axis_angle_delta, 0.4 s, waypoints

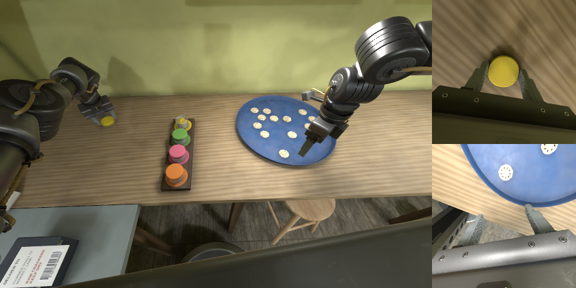R 395 -353 137, 0 0 -100, 54 -84 0, 78. L 760 409 18, 27 15 -95, 49 -87 0, 58. Base. Head -9 52. Camera 125 -11 544, 61 -9 -78, -15 -99 0

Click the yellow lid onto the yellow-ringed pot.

left position: -0.3 -0.8 3.1; rotation: -0.78 -0.63 -0.06 0.4; gripper: 5.3
base: 0.0 0.0 0.0
